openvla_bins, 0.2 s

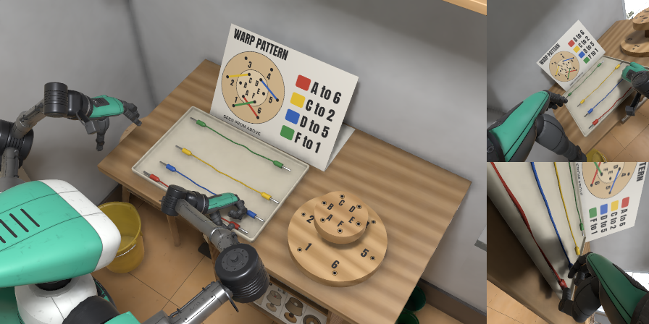R -13 171 1537, 56 74 37, 58 -67 46, 9, tips 17 30 106, 17 65 108, 6 43 74, -10 40 66, -21 39 59. L -315 -72 1417, 5 59 80, -72 58 -38, 96, tips 15 12 123, 21 -106 124, 4 -106 125, -13 -107 122, -28 -104 102. Base. Camera 1356, -5 -59 -80

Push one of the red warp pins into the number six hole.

128 128 128 128 128 128 26 129 128 128 128 128 128 128 128 128 128 128 128 128 128 128 128 128 128 128 128 128 255 128 128 128 128 128 128 128 128 128 128 128 128 128 128 128 128 128 128
